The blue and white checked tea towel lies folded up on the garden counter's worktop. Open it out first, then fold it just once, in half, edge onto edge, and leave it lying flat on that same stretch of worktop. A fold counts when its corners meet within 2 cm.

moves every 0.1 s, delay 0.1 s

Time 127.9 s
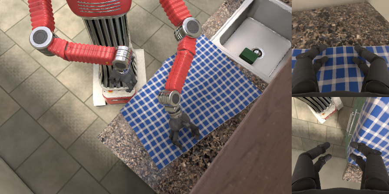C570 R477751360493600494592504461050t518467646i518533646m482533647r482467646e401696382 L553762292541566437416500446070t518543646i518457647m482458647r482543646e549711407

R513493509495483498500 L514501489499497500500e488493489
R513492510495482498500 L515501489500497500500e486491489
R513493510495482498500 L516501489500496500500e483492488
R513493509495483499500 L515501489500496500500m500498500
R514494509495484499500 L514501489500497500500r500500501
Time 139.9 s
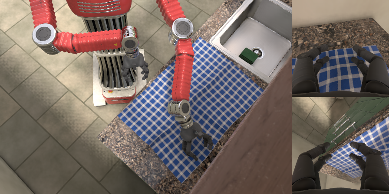C570 R493746368509597475598495518050t518467646i518533646m482533647r482467646e405692382 L566755282546560435419500442062t518539646i518461647m482462647r482539647e540703400

R522501506492486497500 L518488519509496507500t500495500i500505500m500504500r500495500
R522501506492486497500 L520492520510496508500t500497500i500505500m500505499r500495500
R522500506492486497500 L520491521510496509500t500490498i500516497m500517496r500484497
R523500507492486497500 L520491522510496508500t500499500i500502500m500502500r500498500
R525501507492486497500 L521492523510496508500i500498500m500497500r500502500
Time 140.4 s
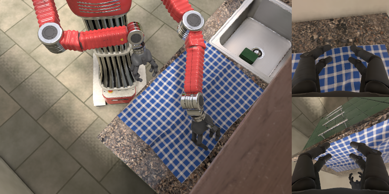C570 R506747371522591465590495544050t518467646i518533646m482533647r482467646e411692384 L576750293540577450423499436039t518529646i518474645m482475645r482526645e551696404

R530504507492486497500 L523496526511497509500m500492502
R535507508492486497500 L526502530511496509500
R540509509492486497500e525504511 L528505534511496509500
R540509509492487497500e525503512 L527506534510496508500
R534508508493489497500 L522504529508497507500
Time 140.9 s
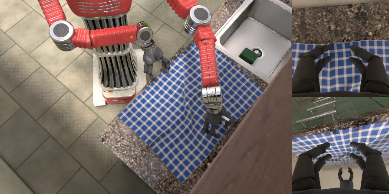C570 R524751375535585460576499565050t518467646i518533646m482533647r482467646e422694389 L588752309530590468428499431050t518533646i518467646m482467647r482532646e558693409

R526506506495492497500 L516503521506498505500
R513502503497496498500 L508500511
L502499504502499501500
hold
hold
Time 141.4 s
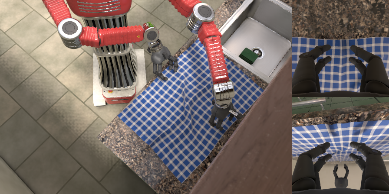C570 R531753376541581459571500570050t518467646i518533646m482533647r482467646e426696391 L592753314526593474429500429050t518533646i518467646m482467647r482533646e559693410

R500509500 L499510500
R501519499 L498521500
R501521499 L498524500
R501515499 L498516499
R500507501 L499507501
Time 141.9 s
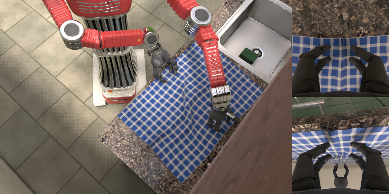C570 R531761375541582459571500570050t518467646i518533646m482533647r482467646e427700393 L592762314526593474429500429050t518533646i518467646m482467647r482533646e557697409

L499501501
hold
hold
R500500500 L500499501
R500502500 L500501501
R501503500 L501502501
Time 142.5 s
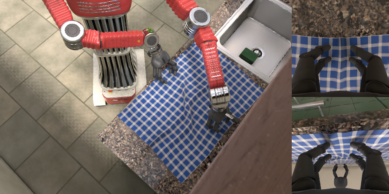C570 R531762375541581459571500570050t518467646i518533646m482533647r482467646e427700393 L591762314526593474429500429050t518533646i518467646m482467647r482533646e557697409

R501502500
R501501499 L500499501
R501502499i500501501
L500500500
hold
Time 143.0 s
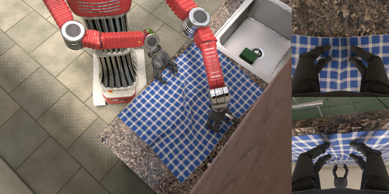C570 R532763375541581459571500571049t518467646i518532646m482533647r482467646e427701393 L591763314526593474429500429050t518533646i518467646m482467647r482533646e556698408

R500501499 L500501500
hold
Ri500502501
hold
Ri500503501
Rt500503500i500498501m500497500r500503500 Lt500497500i500503500m500503500r500497500
Rt500504500i500496501m500495500r500505500 Lt500495500i500504500m500505500r500496500
Rt500504500 Li500504500
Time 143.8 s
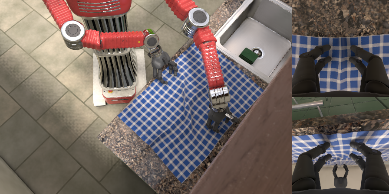C570 R532763375541582459571499571048t518468646i518532646m482532647r482468646e427701393 L591763314526593474429500429047t518532646i518468646m482467647r482532646e556698408

R500502499t500504500i500496500m500495500r500505500 L500500500t500495500i500504500m500505500r500496500
Rt500504500i500495500m500495500r500505500 Lt500495500i500504500m500505500r500496500
Rt500504500m500495500 Lt500495500i500504500m500505500r500496500
Rt500504500m500495500r500504500 Lt500495500i500504500m500505500r500496500
Rt500504500m500495500r500504500 Lt500495500i500504500m500505500r500496500
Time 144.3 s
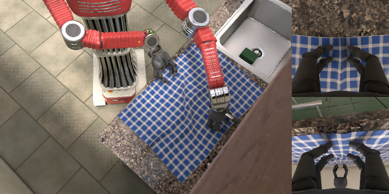C570 R532763376541581459571499571041t518473646i518530646m482525647r482474646e427701393 L592763314526593474429500429035t518524646i518474646m482471647r482526646e556698408

Rt500504500i500495500m500495500r500504500 Lt500495500i500504500m500505500r500496500
Rt500504500m500495500r500504500 Lt500495500i500504500m500505500r500496500
Rt500504500m500495500r500504500 Lt500495500i500504500m500505500r500496500
Rt500504500m500495500r500504500 Lt500495500i500504500m500505500r500496500
Rt500504500i500495500m500495500r500504500 Lt500495500i500504500m500505500r500496500
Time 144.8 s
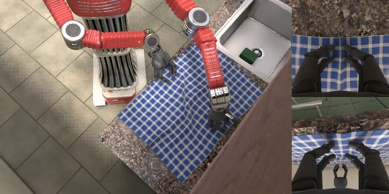C570 R532763376541581459571499571033t518480646i518529646m482517647r482480646e427701393 L592763314526593474429500429020t518516646i518480646m482477647r482520646e556698408

Rt500504500m500495500r500504500 Lt500495500i500504500m500505500r500496500
Rt500504500m500495500r500504500 Lt500495500i500504500m500505500r500496500
Rt500504500m500495500r500504500 Lt500495500i500504500m500505500r500496500
Rt500504500i500495500m500495500r500504500 Lt500495500i500504500m500505500r500496500
Rt500504500i500499500m500495500r500504500 Lt500495500i500504500m500505500r500496500
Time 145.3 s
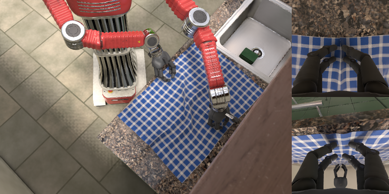C570 R532763376541581459571499571027t518486646i518529647m482510647r482486646e427701393 L592763314526593474429500429007t518508646i518485646m482482647r482515646e556698408

Rt500504500m500495500r500504500 Lt500495500i500504500m500505500r500496500
Rt500504500m500495500r500504500 Lt500495500i500504500m500505500r500496500
Rt500504500i500500501m500495500r500504500 Lt500496500i500504500m500506500r500496500
Rt500504500m500495500r500504500 L500501499i500505500m500506500r500496500
Rt500504500r500505500 Li500506500m500506500r500496501
